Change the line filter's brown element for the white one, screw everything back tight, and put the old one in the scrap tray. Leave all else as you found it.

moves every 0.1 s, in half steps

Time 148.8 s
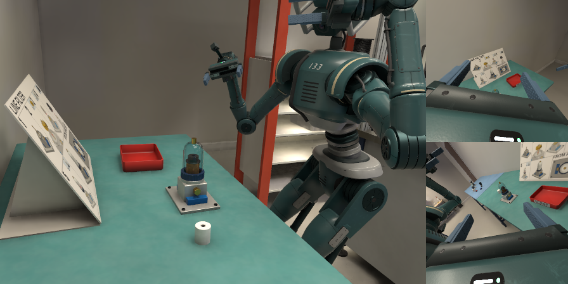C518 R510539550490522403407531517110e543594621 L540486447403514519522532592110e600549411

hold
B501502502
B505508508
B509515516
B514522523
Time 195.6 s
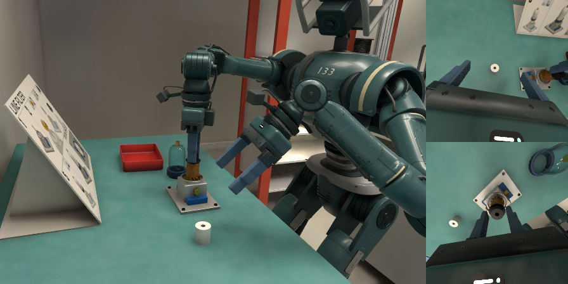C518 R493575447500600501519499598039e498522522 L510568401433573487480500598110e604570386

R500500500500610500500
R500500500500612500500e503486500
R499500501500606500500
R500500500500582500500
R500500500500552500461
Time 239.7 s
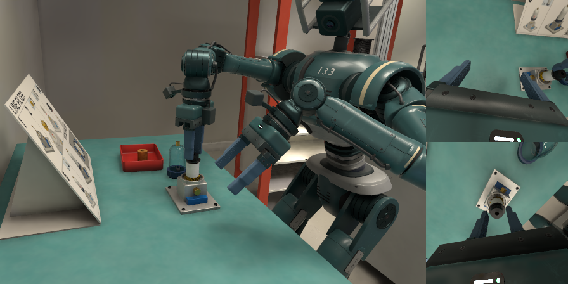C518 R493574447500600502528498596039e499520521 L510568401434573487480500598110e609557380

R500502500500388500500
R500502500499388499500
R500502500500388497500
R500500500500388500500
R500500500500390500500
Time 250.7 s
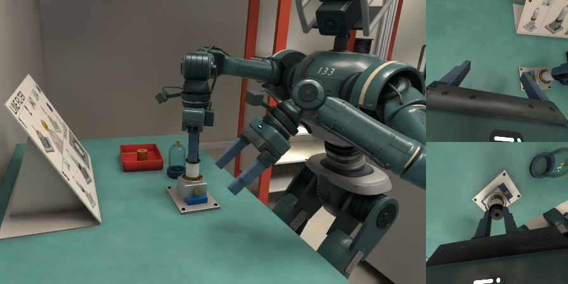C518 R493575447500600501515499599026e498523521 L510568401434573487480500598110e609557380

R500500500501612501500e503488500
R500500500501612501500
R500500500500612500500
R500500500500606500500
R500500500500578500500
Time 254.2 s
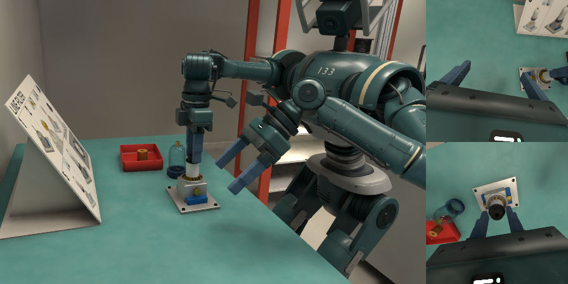C518 R493575447499600501546501411039e498526521 L510568401434573487480500598110e609557380

R500500500501388499500
R500500500501394499500
R500500500499418499500
R500500500500448500461
R500500500500490500500
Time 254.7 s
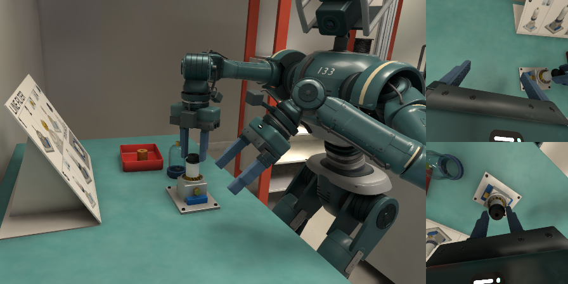C518 R493575447500600501593501464033e498526521 L510568401434574487480500598110e609557380

R500500500500530500500
R499500501500568500500
R500500500500596500500
R500500500500610500500
R500500500501612501500
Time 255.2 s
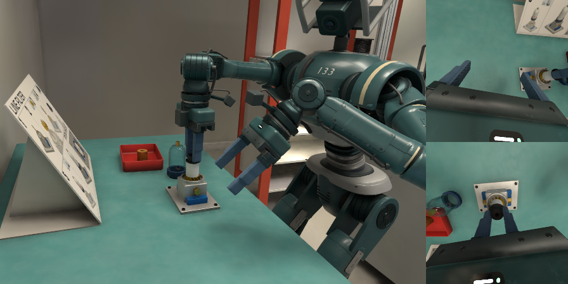C518 R493575447500600501553501415026e498526521 L510568401434573487480500598110e609557380

R500500500501614501500
R500500500501614501500
R500500500501612501500
R500500500501612501500
R500500500501612501500
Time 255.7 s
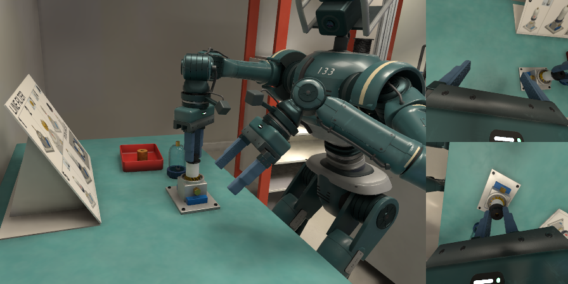C518 R493576447500600501444501417026e498525521 L510568401434573487480500598110e609557380

R500500500501612501500
R500500500501614501500
R500500500500614503500
R500500500500612503500
R500500500499612501500
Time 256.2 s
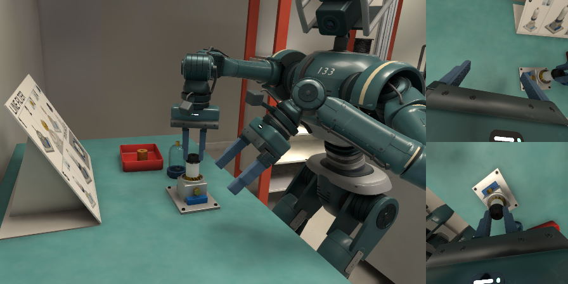C518 R493576447499600502400499506026e498525521 L510568401434573487480500598110e609557380

R500500500499612501500
R500500500501612501500
R500500500501612501500
R500500500501612501500
R500500500500614503500
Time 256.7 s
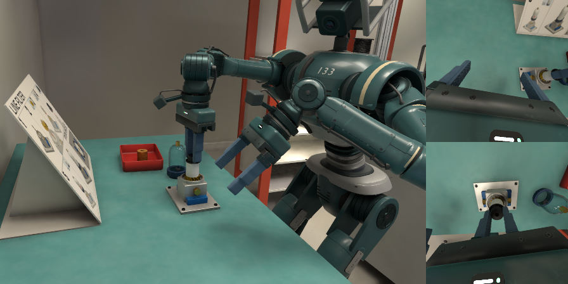C518 R493576447500600501455499589026e498524521 L510568401434574487480500598110e609557380

R500500500500614503500
R500500500501612501500
R500500500501612501500
R500500500501612501500
R500500500500612500500
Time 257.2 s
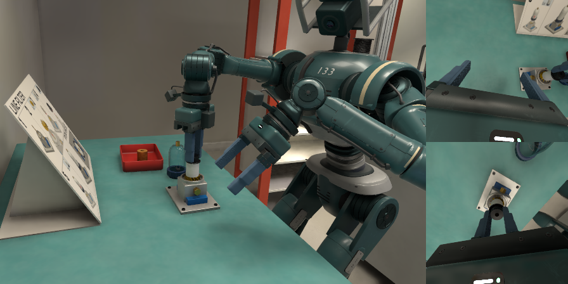C518 R493576447499600501554499584026e498522521 L510568401434573487480500598110e609557380

R500500500500612500500
R500500500500606500500
R500500500500580500500
R500500500500548500500
R500500500500522500500
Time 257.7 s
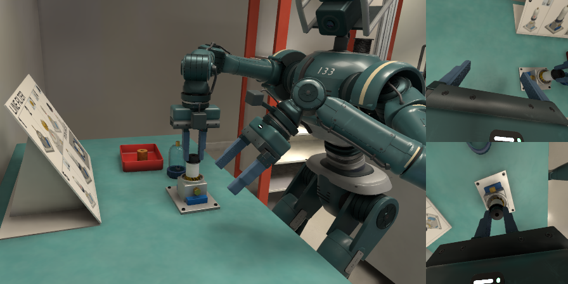C518 R493576447500600501596500529026e499521521 L510568401434573487480500598110e609557380

R500500500500508500500
hold
hold
R500500500500482500513
R500500500500460500500
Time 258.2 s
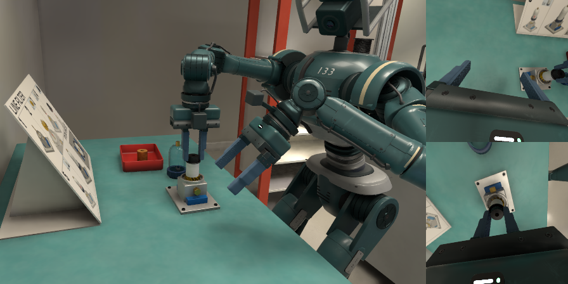C518 R493576447500600501594500535033e499521521 L510568401434573487480500598110e609557380

R500500500500428500500
R500500500500402500500
R500500500500390500500
R500500500501388499500
R500500500501388499500
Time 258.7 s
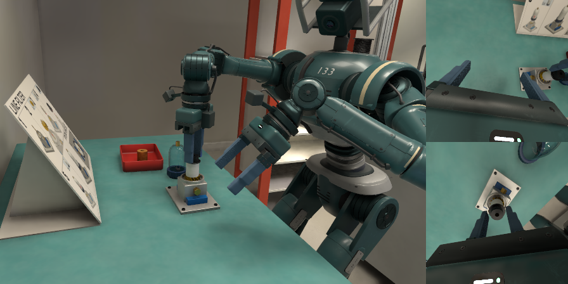C518 R493576447500600502529498596039e498522521 L510568401434573487480500598110e609557380

R500500500500388500500
R500500500500388500500
R500500500500388500500
R500500500499386499500
R500500500499386499500
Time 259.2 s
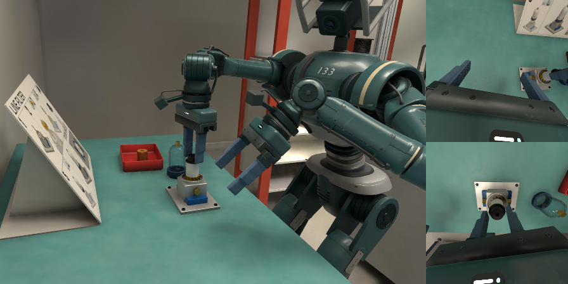C518 R493576447499600501432499573039e498524521 L510568401434573487480500598110e609557380

R500500500500388500500
R500500500500388500500
R500500500501388499500
R500500500501388499500
R500500500500386500500
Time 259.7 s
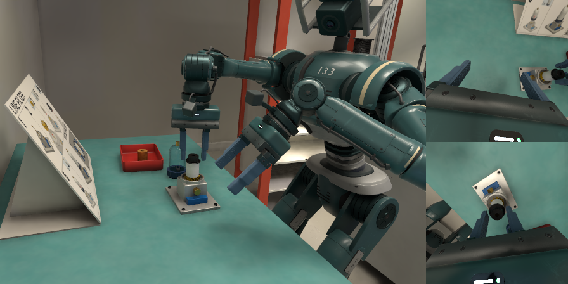C518 R493576447499600502402500478039e498525521 L510568401434574487480500598110e609557380

R500500500500386500500
R500500500500388500500
R500502500500388497500
R500502500500388497500
R500500500500392500500
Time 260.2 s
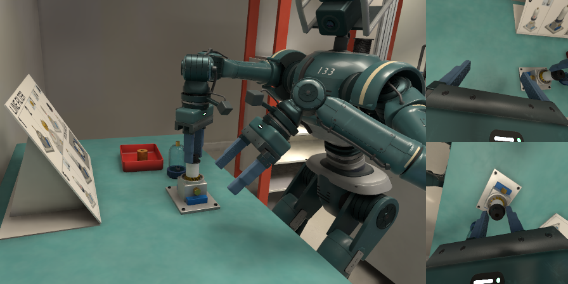C518 R493576447500600501460501408039e498526521 L510568401434573487480500598110e609557380

R500498500500416500500
R500500500500448500461
R500500500500490500500
R500500500500530500500
R500500500500570500500
